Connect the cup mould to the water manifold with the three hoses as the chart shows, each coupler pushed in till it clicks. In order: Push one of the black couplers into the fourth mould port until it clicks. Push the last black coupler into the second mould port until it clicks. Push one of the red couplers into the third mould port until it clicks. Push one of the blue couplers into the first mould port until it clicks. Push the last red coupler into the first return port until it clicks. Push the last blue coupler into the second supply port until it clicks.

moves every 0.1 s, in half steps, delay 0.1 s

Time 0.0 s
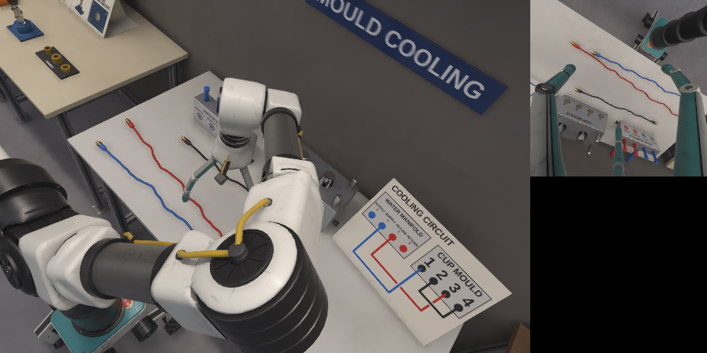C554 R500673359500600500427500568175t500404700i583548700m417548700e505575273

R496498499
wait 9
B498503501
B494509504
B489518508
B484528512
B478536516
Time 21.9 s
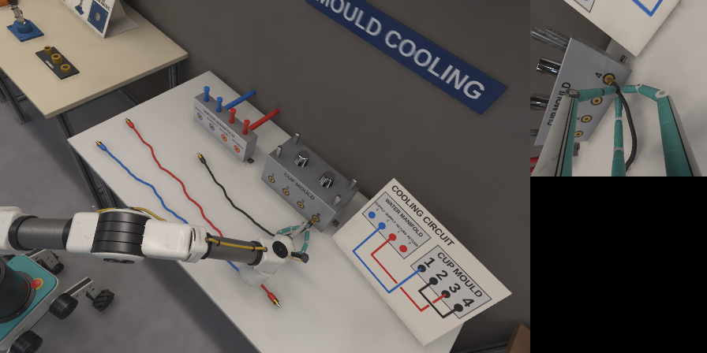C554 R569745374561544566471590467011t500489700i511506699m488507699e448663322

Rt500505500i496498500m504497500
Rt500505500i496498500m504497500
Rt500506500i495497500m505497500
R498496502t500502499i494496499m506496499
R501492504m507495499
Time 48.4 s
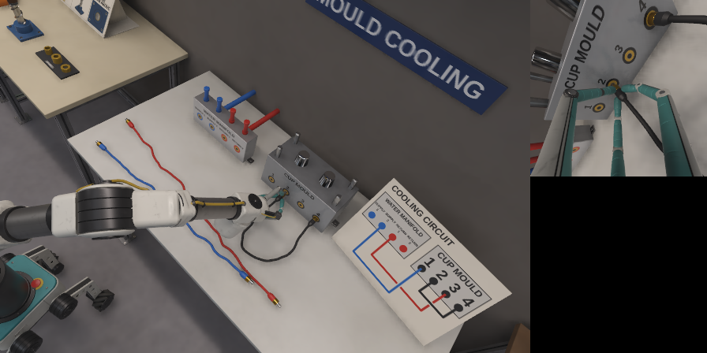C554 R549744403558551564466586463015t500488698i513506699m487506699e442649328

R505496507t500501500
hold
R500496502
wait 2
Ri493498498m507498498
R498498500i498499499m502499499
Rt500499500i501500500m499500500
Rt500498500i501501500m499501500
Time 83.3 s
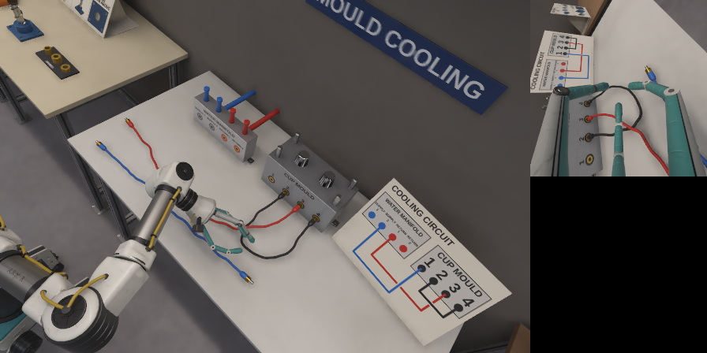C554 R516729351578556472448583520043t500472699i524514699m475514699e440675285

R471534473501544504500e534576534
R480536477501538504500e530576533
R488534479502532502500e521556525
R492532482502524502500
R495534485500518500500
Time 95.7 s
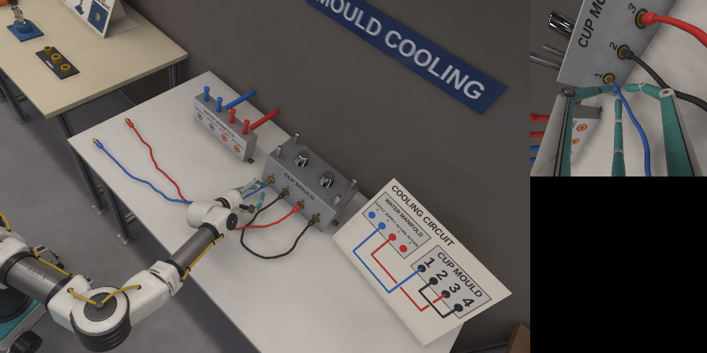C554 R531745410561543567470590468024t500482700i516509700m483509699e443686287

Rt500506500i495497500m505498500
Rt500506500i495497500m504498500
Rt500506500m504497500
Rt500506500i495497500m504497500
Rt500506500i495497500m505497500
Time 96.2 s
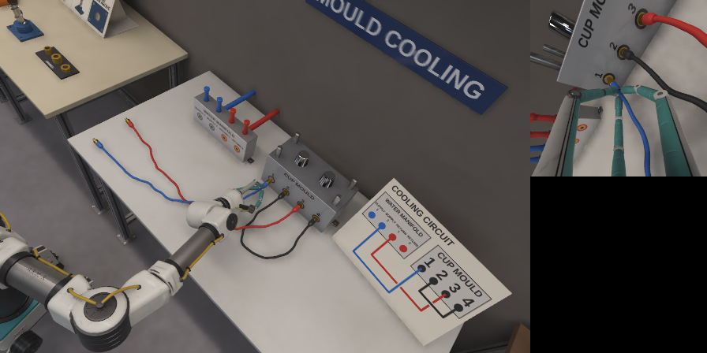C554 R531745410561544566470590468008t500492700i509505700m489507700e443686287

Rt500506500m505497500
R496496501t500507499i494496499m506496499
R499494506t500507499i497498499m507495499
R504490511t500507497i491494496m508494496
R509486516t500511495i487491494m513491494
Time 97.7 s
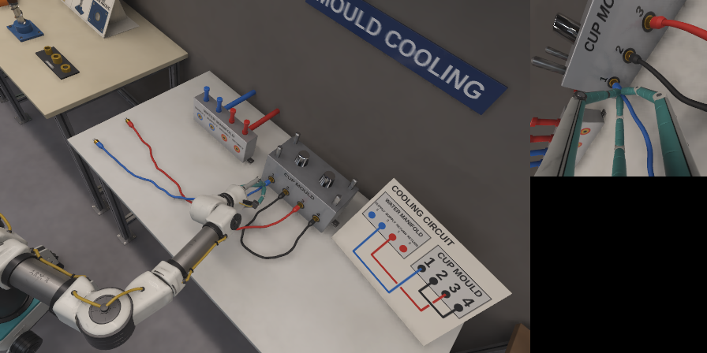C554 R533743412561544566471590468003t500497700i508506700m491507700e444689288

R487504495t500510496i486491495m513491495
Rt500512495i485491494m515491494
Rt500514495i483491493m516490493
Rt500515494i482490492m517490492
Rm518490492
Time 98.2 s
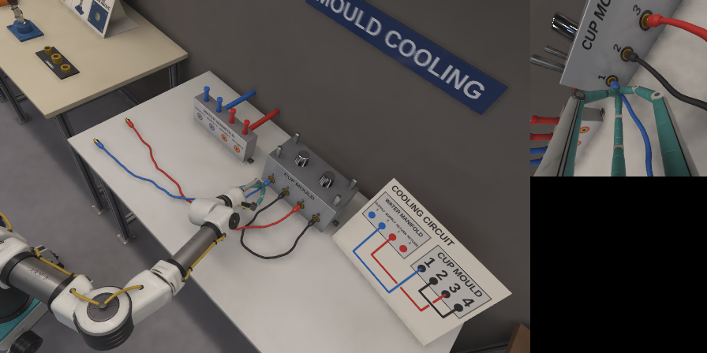C554 R532743411561543567471590468003t500495701i507504701m491505701e444688288

R492502498t500508495i489494494m511494494
R492500498t500494498i502501497m499501497
R492494498t500484499i510506499m491506499
R488484497t500484500i511508500m490507500e500486502
R483466492i510507501m491507501e495468497
R476452489t500497500i504503500m497502500e489448494
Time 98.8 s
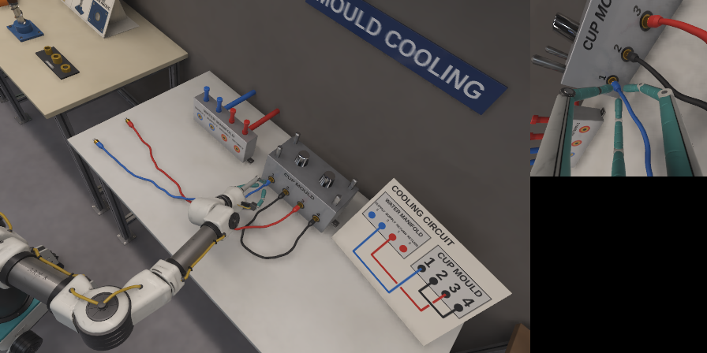C554 R531741411561544566471590468030t500478699i518510700m481511699e444685288

R455444490500496500500
R431442497500492500500t500497500i502501500m498501500
R408448511498484502500t500494500i505503500m495503500
R394456526497476503500e475434492
R396468535497470503500e487482487
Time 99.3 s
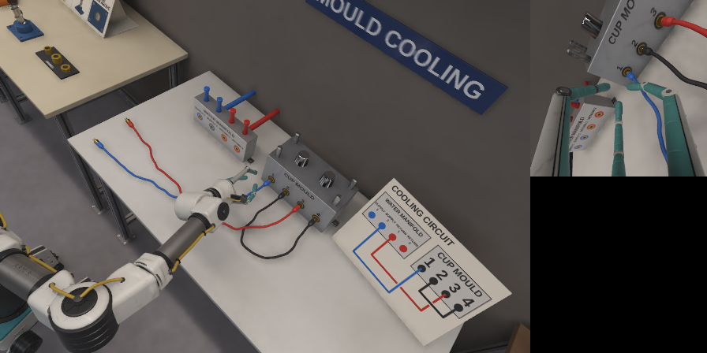C554 R517730412555545571473589465042t500472699i523514700m477514699e438669285

R401476542497466503500
R400480548498462502500
R394484553498458502500
R392486554498456502500
R394486553496458501500
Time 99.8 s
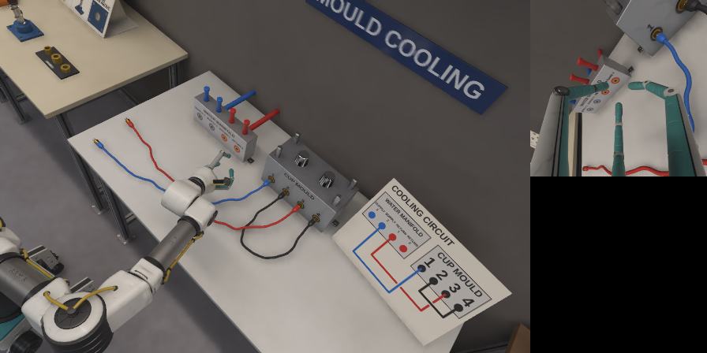C554 R494726422532548582482588456044t500472699i524514700m476514699e438677280

R399490552496458501500
R405492551496458501500
R405496553496458501500
R404496555496458501500
R400498556496458499500
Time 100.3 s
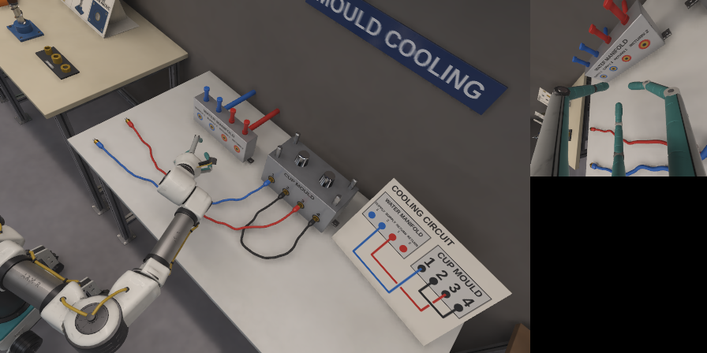C554 R471726433505551586497586449044t500472699i524514700m476514699e443690286

R400498554496458499500
R398498553496460499500
R398498555496460501500
R397502559494460499500
R398504562494460499500
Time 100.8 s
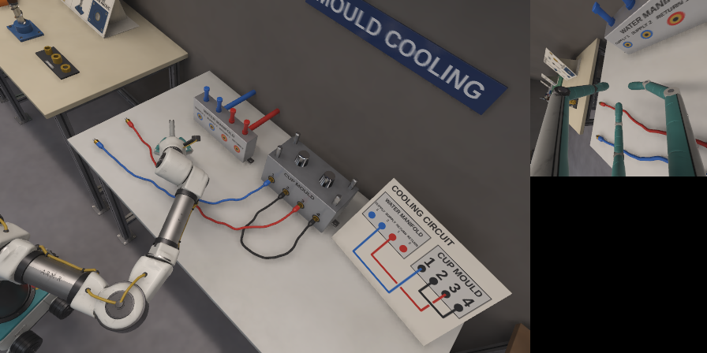C554 R447727446479554582513584448044t500472699i524514700m476514699e449707301

R401510560496460499500
R400518554496458499500
R403526550497458497500e506548595
R407534549495460497500
R422538548497464497500
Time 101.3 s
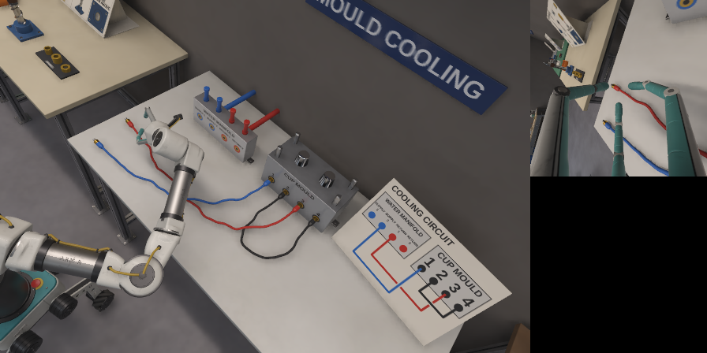C554 R425732457456557569530582452044t500472699i524514700m476514699e452719323

R435544543497470497500
R452546534498478498500
R466544525
R480536518500494500500
R487526512
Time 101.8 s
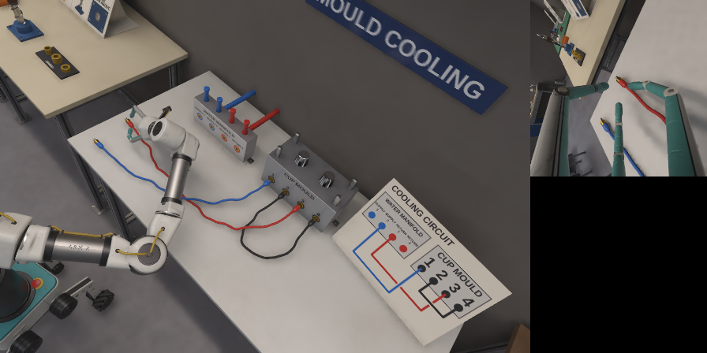C554 R415742464446559560539581456044t500472699i524514700m476514699e450726336

R492516507
R495508503
R496502501
hold
hold
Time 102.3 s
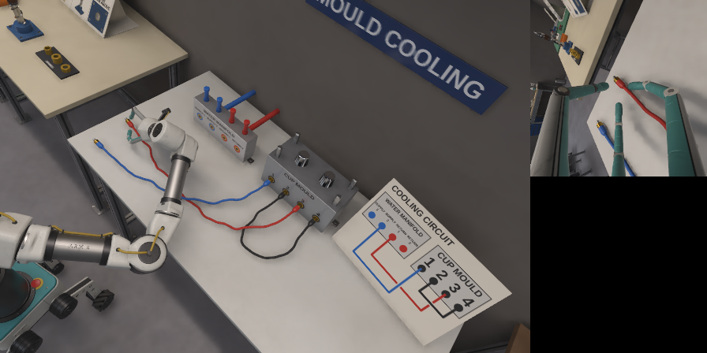C554 R414744465446558560539581456044t500472699i524514700m476514699e450727337

hold
R490498506t500504500i496498500m503498500
R484502515t500505500m504497500
R476508525i496497500
R473514531
R472520535500498498500t500506499i492495498m507496498
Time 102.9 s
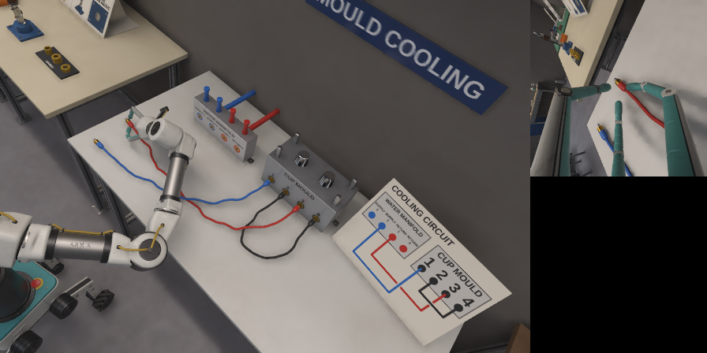C554 R411746469446558560539581456034t500477699i520511699m480512699e449729340

R470524534t500501500i498499500m502499500
R476530527t500505499i493497498m507496498
R482530519t500498501i503502501m498501501
R490526508
R495518503
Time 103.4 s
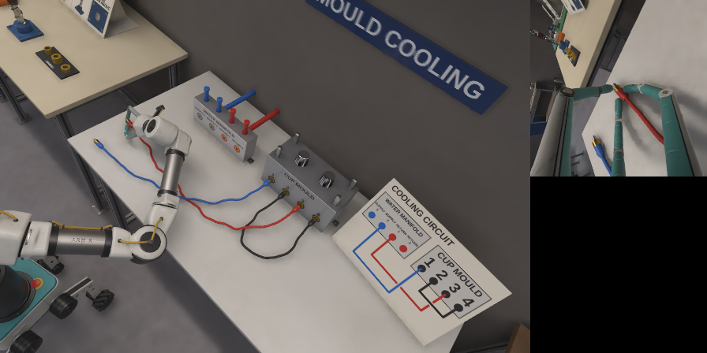C554 R407753475445559560539581456027t500479700i517510699m483510699e447732345

R498510500
Ri502503501m498503501
Ri502504501
Rt500503500i499503501m501503501
Rt500506500i497501501m504501501
Ri496501501
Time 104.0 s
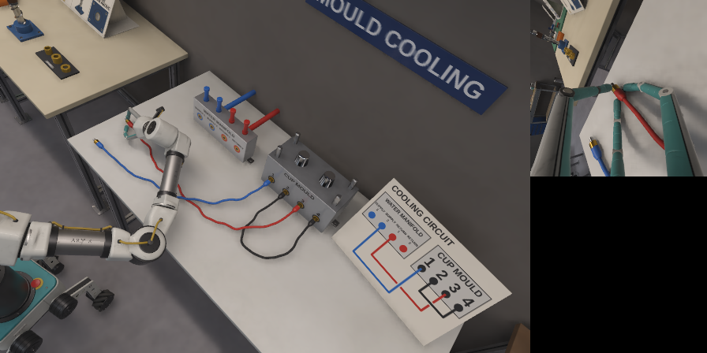C554 R407753475445559560539581457024t500481700i516506699m483506699e447732345

Rt500506500i496501501m504501501
Rt500506500i496501501m505501501
Rt500501499i499503500m501503500
Rt500504498i494499498m506500498
Rt500506497i491498497m508498497
Ri492498498
hold
Rt500505499
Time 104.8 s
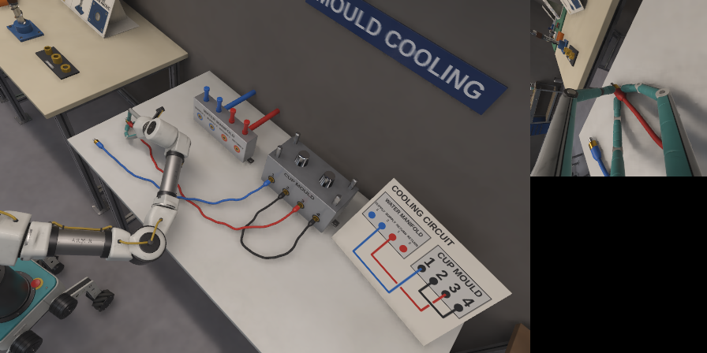C554 R407754475445558560539581457015t500486699i513505699m487505699e447733345

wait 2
R496498499
R497496497
R497492497
R497486497
R498480500
R502474500t500503499i492497497
R505466497m508497497
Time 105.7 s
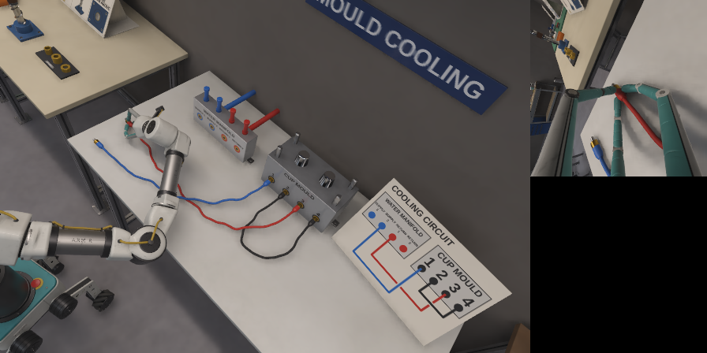C554 R407752475445559560539581457014t500488699i513506699m487506699e447731345

R510458494500504500500
R517448489500510500500
R526442483502518500500
R538444476502528502500
R546448469503536503500
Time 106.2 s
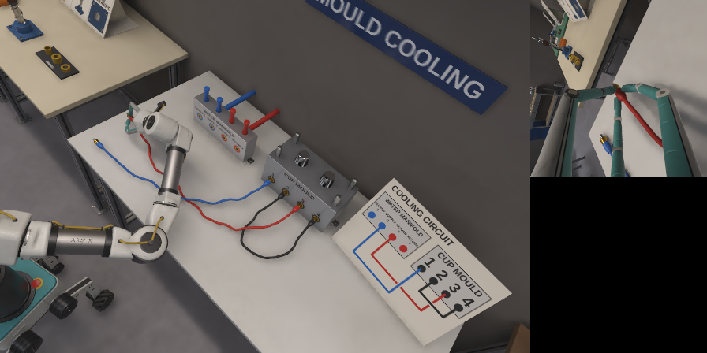C554 R411742473450558564536581454014t500488699i513506699m487505699e450726341

R551454464503542503500
R552462460504542501500
R556468457504542501500
R561470456504542501500
R560474458504544501500
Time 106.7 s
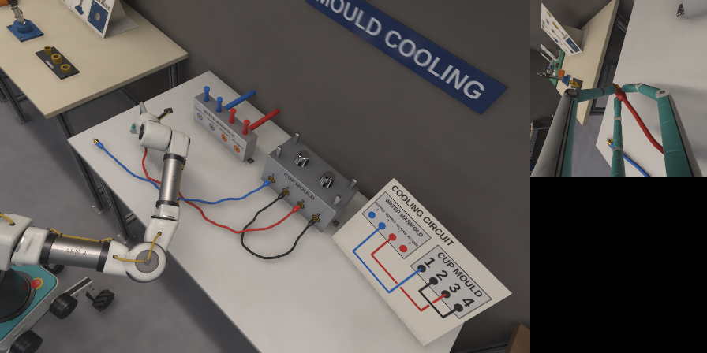C554 R425733466472556578519583448014t500488699i513506699m487505699e452718323

R558478459504544501500
R558484459504542501500
R560490458504542501500
R562496460504542501500t500501500m508499498
R563498463504544499500
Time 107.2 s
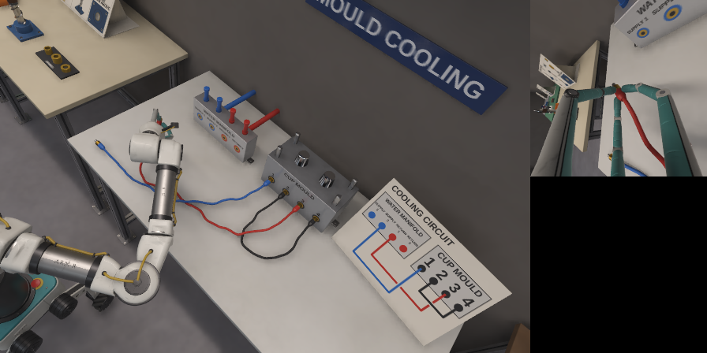C554 R441730457498553585501585447014t500488699i513505699m486505699e451709309

R565502465502544498500i491498497
R567504464502544498500m509498497
R567508465502544498500t500502499
R565512467504544499500i492498497m509499497
R563518473502544498500
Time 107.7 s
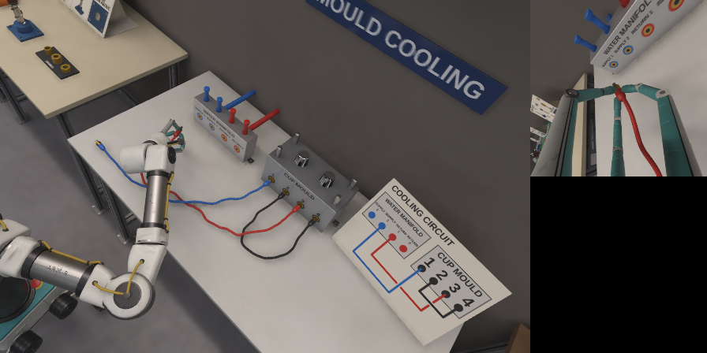C554 R458731449527550582484586452014t500488699i512506699m486505699e450705303

R562522479503544497500
R564526489503544497500t500501500e505518522
R564528498503542497500e506524536
R563530512503536497500
R560532523502528498500
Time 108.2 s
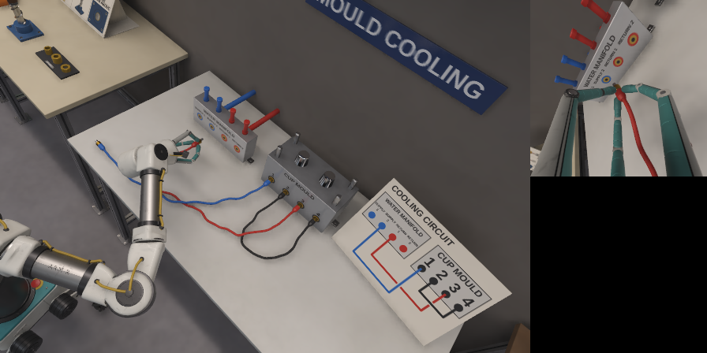C554 R474737445552548570471588462014t500488699i513506698m486506699e451709308

R551530530
R539522529500508498500
R525512524
R515506518i492497498m510499497
R508502510
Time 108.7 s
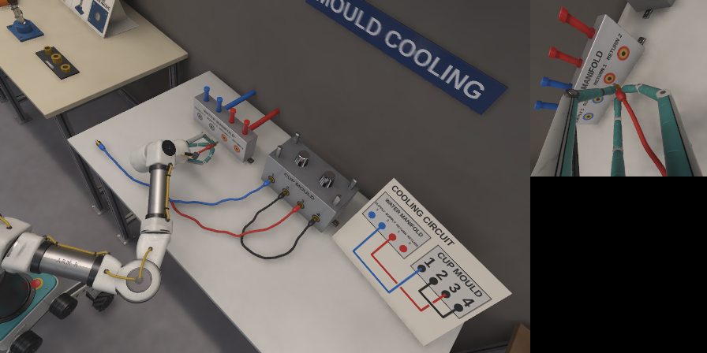C554 R485743451560547565468588465014t500488699i513506698m486506699e452715316

hold
Rm509498497
hold
R496496501
hold
Ri491498497
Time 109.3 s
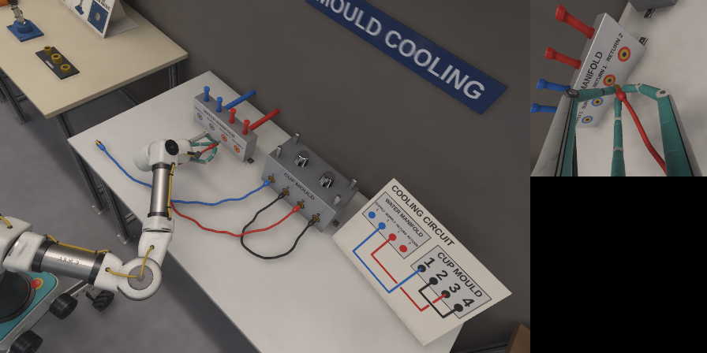C554 R486743452560547565469588465014t500488699i513506699m487506699e452715316

R498496500
R503496507500498502500
R505494513
R508494518500498502500
R509494516
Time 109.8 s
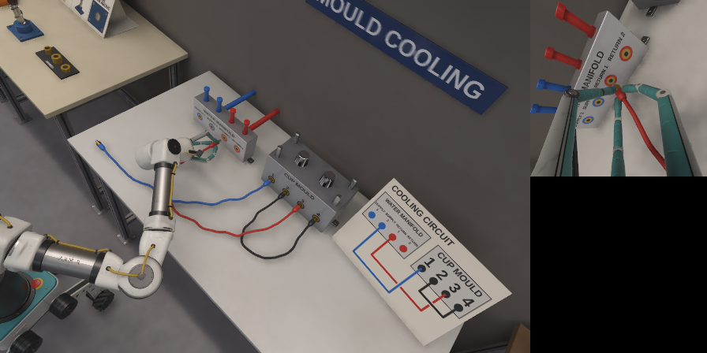C554 R487743454558548566468588465014t500488699i513506699m487506699e452716318

R509494514
R510494512
R510496512
R510498512
R510498512
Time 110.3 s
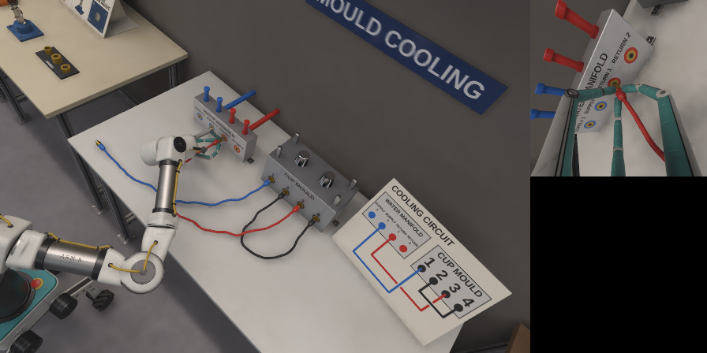C554 R489743457558548566468588465014t500488699i513506699m487506699e452717321

R508496510
R507496508t500503499i493497498m507497498
hold
hold
hold
R498496502t500499500i494498498m506498498
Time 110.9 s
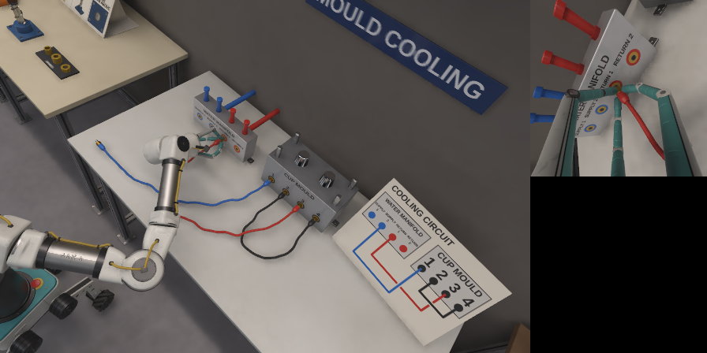C554 R491743459558548566468588465013t500491698i513506699m486506699e452718322

Rt500494501i499501500m501501500
Rt500488501i505504500m496504500
R496498501t500488502i507505501m494505501
Rt500492501i507505501m494505501
R493500496i503502500m497503500
R490498492500500498500i501501500m499501500
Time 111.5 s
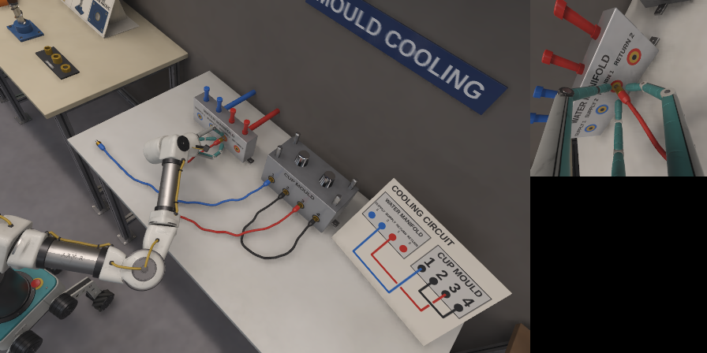C554 R491743459558548566468588465034t500477700i520512700m480512700e452718323

R487500485i499500500
R478502477503500497500
R472504469505502497500
R470506469505502497500
R473508472503502497500
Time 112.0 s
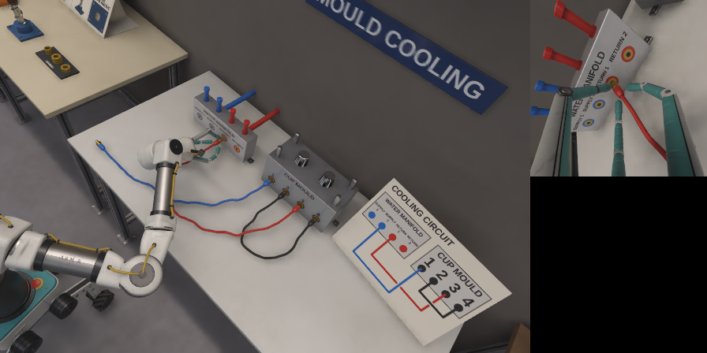C554 R487744454560545566469589467033t500477700i520512699m480512700e451717317

R481504484
R490500492
hold
Rt500503500i498498500m503498500
Rt500506500i496497500m505497500
Ri496497500
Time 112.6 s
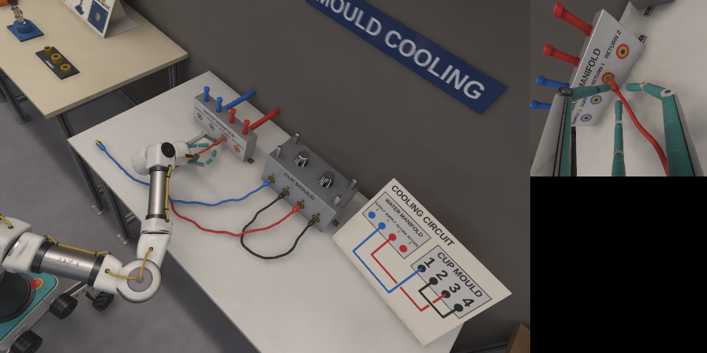C554 R485745452560544566470590467030t500478700i519511699m481511700e451717315

Rt500506500i496498500m505497500
Rt500506500i496498500m505497500
Rt500506500i496498500
Rt500506500i496498500m505497500
Rt500506500i496498500m505497500
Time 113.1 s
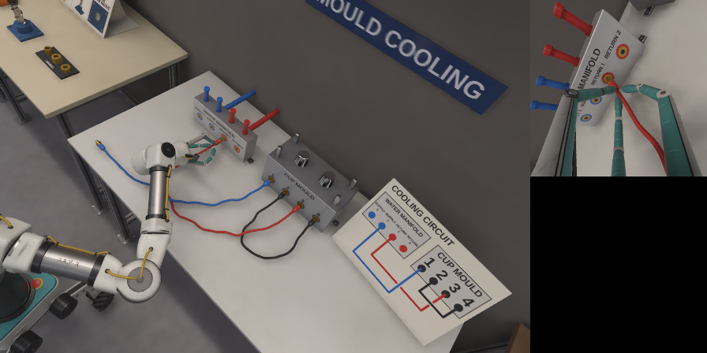C554 R485745452560544566470590467013t500488700i512507699m488507700e451717315

Rt500506500i496498500m505497500
Rt500506499i496498500m506496499
Rt500507499i496497500
R503494505t500508499i495497500m502498499
R508492510t500503499e503496507
R513488515i494496499
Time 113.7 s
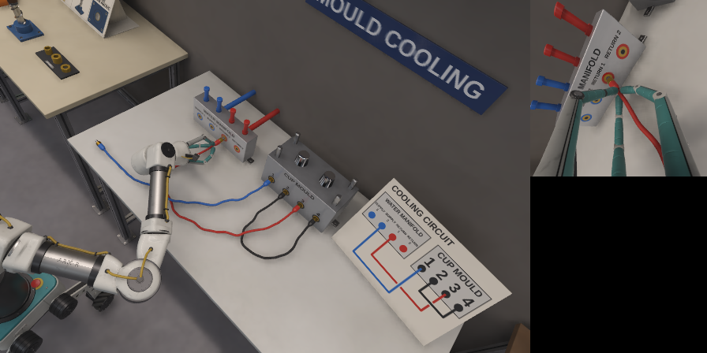C554 R485745452560544566470590467006t500494701i508506701m490508701e451716316

R517486518t500506498i494494497m507494497
R518484520t500511496i488490494m514490494
R518484520t500510497i490491495m513491495
R518488520502500498500
R519490518
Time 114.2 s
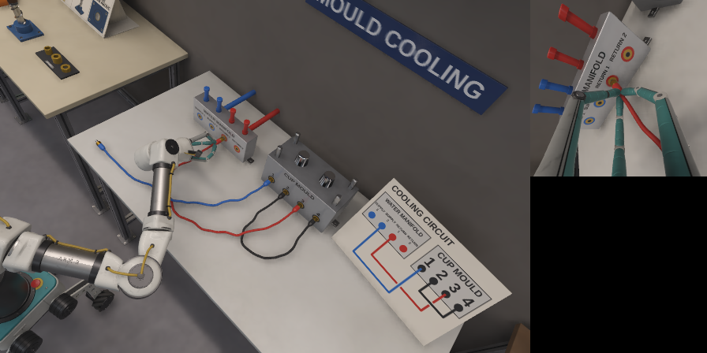C554 R487742454560545566470589467005t500498699i507509699m490509700e452716318

R507496508
R495502495
R486506489
R485506486t500508497i488489496m513489495
R486504489t500510496i487489495m515490494
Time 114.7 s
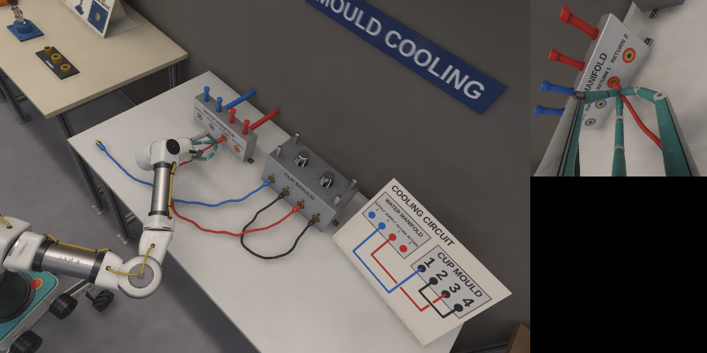C554 R487743454560544567470590468004t500497700i507507700m490507701e452716317

Rt500513495i485489493m516490493
Rt500515494i484490492m518490492
Rt500516493i483489491m519490491
Rt500517493i481488491m520489491
R491500496t500518493i480487490m522488490
Rt500519492i479487489m523488489
R491502496t500520491i478486488m524487488e497490497
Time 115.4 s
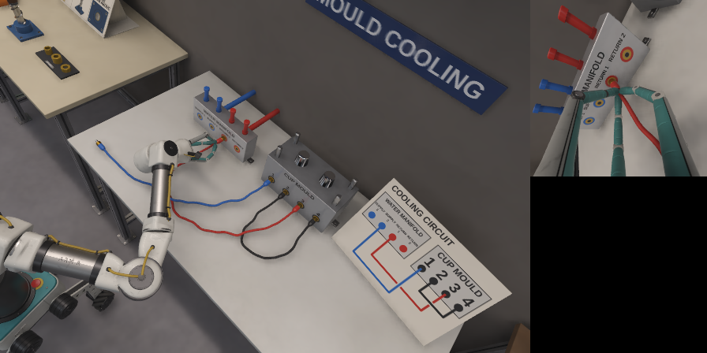C554 R486743454561543567471590468003t500495700i506505700m490505701e452716316

Rt500522491i476485488m526486488e495482497
Ri475485487m527485487e491474496
Re489474495
Rt500523490e489472495
R491500496e489472495
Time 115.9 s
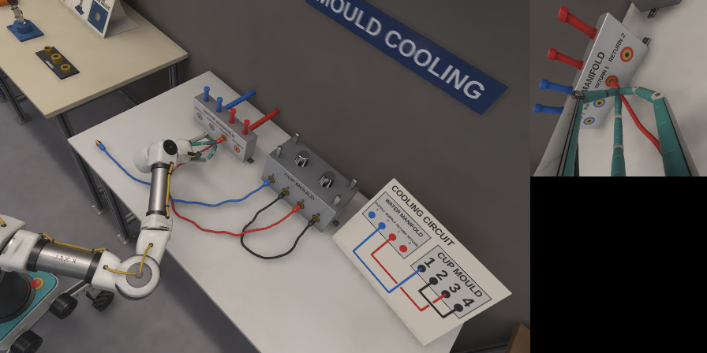C554 R486743453561543567471590469003t500495700i506505700m490505701e450711316

R491500496e491474496
R491498496e493480496
Re495486497
hold
hold
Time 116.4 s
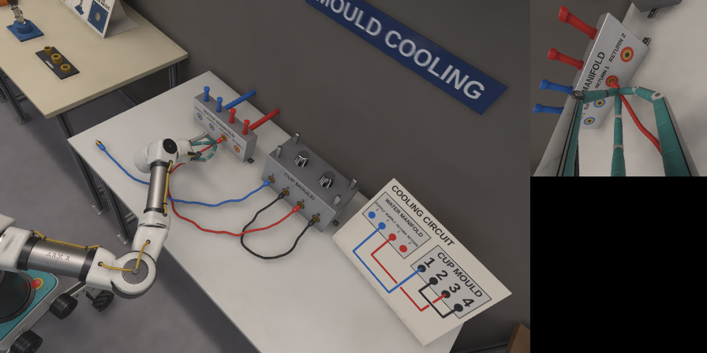C554 R486743454561543567470590468003t500495700i506505700m490505700e448707316

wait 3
Rt500522491i476485487m526486487
R493496496t500512494i485491492m517491491
R493490496t500495498i502500497m501500497
R489482494t500484499i512506499m492506499
R483466486t500483500i513507500m490508499
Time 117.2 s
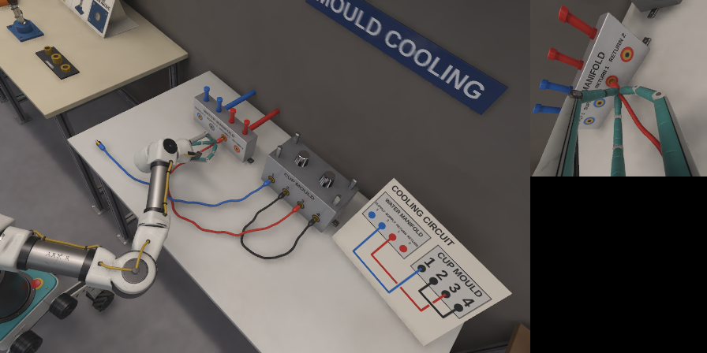C554 R486743453560544567470590468010t500489698i510505698m489505699e448707316

R476452480i511507501m490508501
R460444475498496500500t500497501i504502501m496502501
R443442469498490500500t500497500i503502500m497501500
R424444463498478502500t500495500i504503500m496502500
R416452463497468503500i504503500
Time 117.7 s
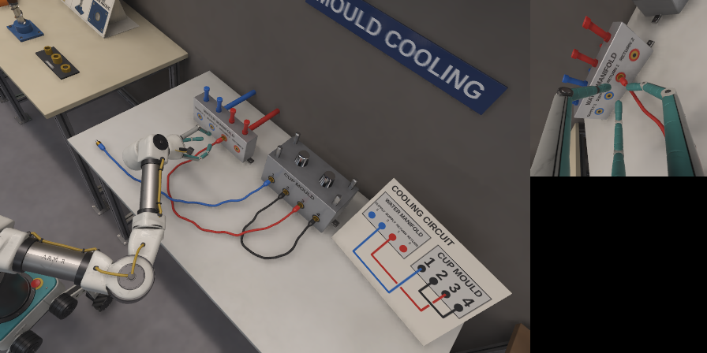C554 R476732448557544570472590466037t500474699i522512699m478512699e449701309

R413464467497460503500m497502500
R416474473495456503500
R417482476495454503500
R421484479495454503500
R421488479495454503500
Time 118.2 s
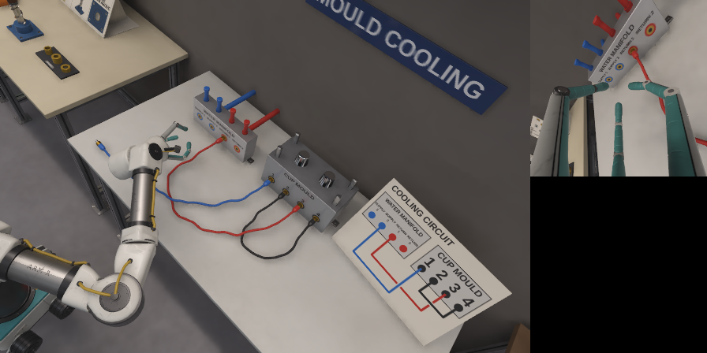C554 R457727442531548582483588455044t500472699i524514699m475514699e446690295

R420492481496454501500
R419494484496454501500
R419494488496452501500
R418494490496454501500
R418496490496454501500
